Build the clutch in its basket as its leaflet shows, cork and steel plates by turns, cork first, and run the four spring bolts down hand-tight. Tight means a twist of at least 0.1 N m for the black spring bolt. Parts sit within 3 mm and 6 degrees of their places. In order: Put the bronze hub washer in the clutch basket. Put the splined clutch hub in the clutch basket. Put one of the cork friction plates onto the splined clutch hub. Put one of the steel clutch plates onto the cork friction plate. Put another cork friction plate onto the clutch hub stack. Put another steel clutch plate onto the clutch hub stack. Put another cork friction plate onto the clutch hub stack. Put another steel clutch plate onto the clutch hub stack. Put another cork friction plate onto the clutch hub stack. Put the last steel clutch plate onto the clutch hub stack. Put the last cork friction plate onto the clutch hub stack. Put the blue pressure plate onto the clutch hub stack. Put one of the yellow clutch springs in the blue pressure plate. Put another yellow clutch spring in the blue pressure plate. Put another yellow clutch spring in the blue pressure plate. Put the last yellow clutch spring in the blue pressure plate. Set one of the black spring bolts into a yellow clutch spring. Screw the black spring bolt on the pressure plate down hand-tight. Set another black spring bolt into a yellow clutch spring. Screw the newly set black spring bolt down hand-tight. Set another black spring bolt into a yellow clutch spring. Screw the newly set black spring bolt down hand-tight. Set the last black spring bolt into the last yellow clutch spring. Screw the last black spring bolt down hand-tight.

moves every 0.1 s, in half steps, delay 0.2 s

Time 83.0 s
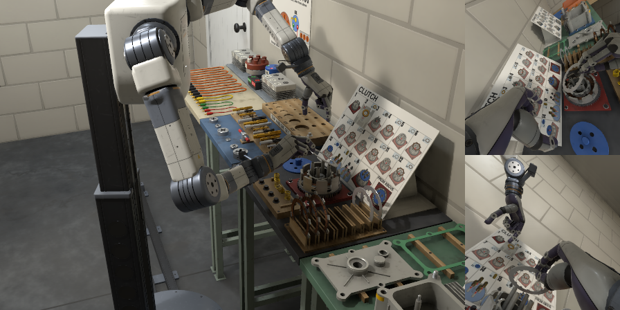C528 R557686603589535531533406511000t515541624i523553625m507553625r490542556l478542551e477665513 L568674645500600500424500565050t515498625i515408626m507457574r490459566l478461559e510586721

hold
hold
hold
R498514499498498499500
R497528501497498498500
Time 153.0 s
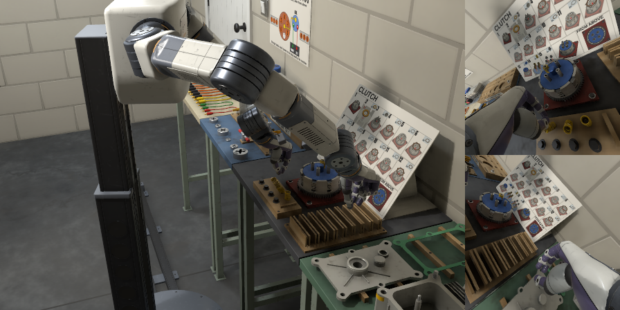C528 R576684528501600500572499569010t515534624i523559625m506559626r490540566l479539559e506582481 L536703605500600500425500434000t516459622i517448623m506456569r490460561l479460554e511651671

L575454514502464501500t500498501i500503501r500499501e552426482
L578466514500466500500t500496500i501504499e539440481
L570486511500472500500t500495499i501507498e523462481
L553508508500480500500t501489496i502512496m500500497r500500497l500499498e509486485
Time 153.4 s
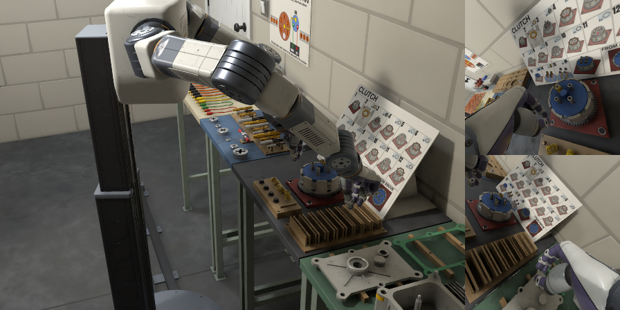C528 R576685527500600500572499569010t515534624i523559625m506559626r490540566l479539559e506582481 L550692607500600500443500418000t515460625i516446626m506456574r490460566l479461560e525634667

L534518506t501488496i502510496l501500497
Lm500500497r500500497l501500497
L503504499500500500500t500494499i500503499m500500497r500500497l500500498
Lt500496500i499499501m500500499r500499499l500499500
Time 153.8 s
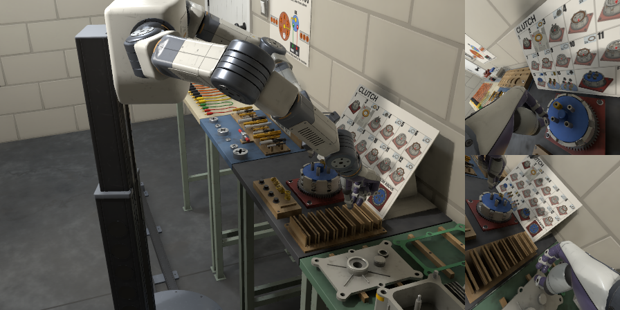C528 R576685527501600500572499569010t515534624i523559625m506559626r490540566l479539559e506582481 L561691609500600500456500410000t515460625i517450625m506456572r490460564l479461558e528629664

Lm500500501r500500501l500500501
Lt502487496i502509497m500500502r500500502l500500502
Lt502485494i503514495m500500499r500500499l500500499
Lt502486495i502514495m500500497r500500497l500500498
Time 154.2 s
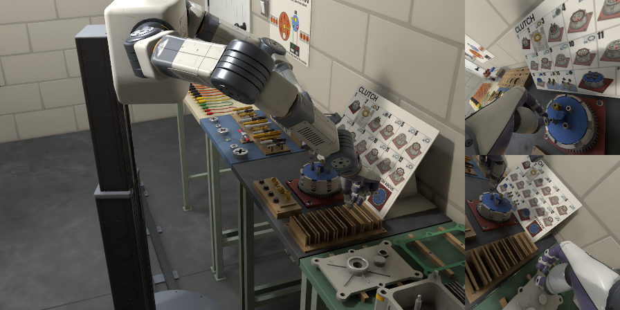C528 R576684527501600500572499569010t515534624i523559625m506559626r490540566l479539559e506582481 L561692609500600500456500410000t514459625i516448626m506456570r490459562l479460557e528629664

Lt501490496i500511496
Lt501489496i500512496m500500497r500500497l501499498
Li502511496m500500497r500499498l501499498
hold
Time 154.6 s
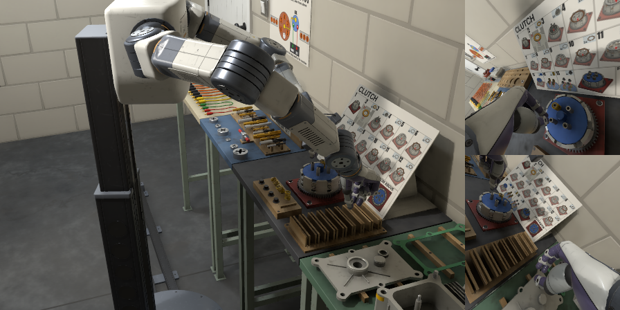C528 R576685527501600500572499569010t515534624i523559625m506559626r490540566l479539559e506582481 L561692609500600500456500410000t514458625i516448626m506456569r490460561l479461556e528629664

Lt502498499i500499500m500500501r500499501l500500501
Li500499500m500500504r500500503l500501503
Lm500500506r500501504l500501504
Lt501496499m500500505r500501504l500501503
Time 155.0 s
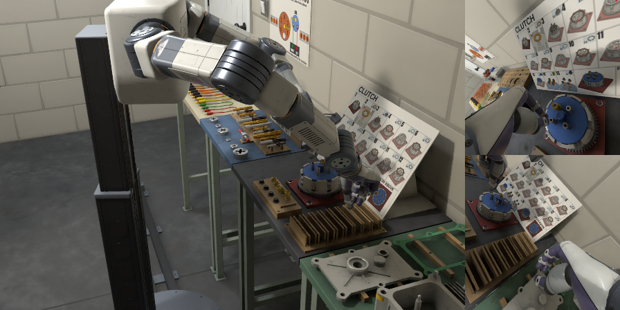C528 R576685527501600500572499569010t515534624i523559625m506559626r490540566l479539559e506582481 L561692609500600500456500410000t513460625i517450625m506456566r490459559l479460554e528629664

Lr500500503l500500502
Lm500500502l500500502
Lr500500502
Lm500500501
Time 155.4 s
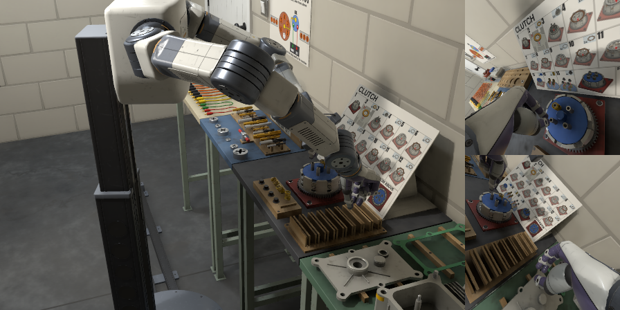C528 R576685527501600500572499569010t515534624i523559625m506559626r490540566l479539559e506582481 L561692609500600500456500410000t514461625i517450625m506456573r490459565l479461559e528629664

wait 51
Li499500500
Lt501495499i499500500
Lt502491498i501504499
Lt503482494i503515494m500500497r500500497l501500497
Lt502484495i502514495
Lt502487495i501512495m500500497
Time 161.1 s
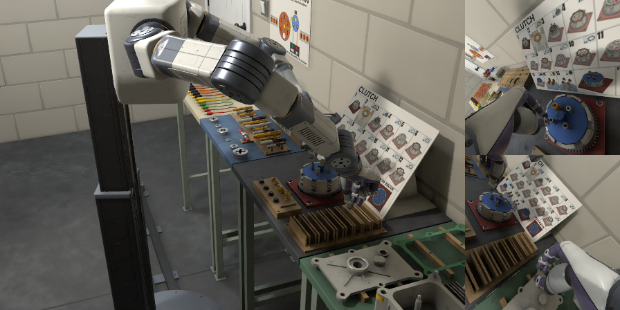C528 R576685527501600500572499569010t515534624i523559625m506559626r490540566l479539559e506582481 L561692609500600500456500410000t514460625i517448626m506456574r491460566l479461560e528629664

Lt502488496i500511496m500500497r499500497l500500498
Lt503489496i502511496m500500497l500500498
Lt503487495i502513495m500500497r500500497l500500498
Lt502491497i500508497m500500497r500499497l500499498
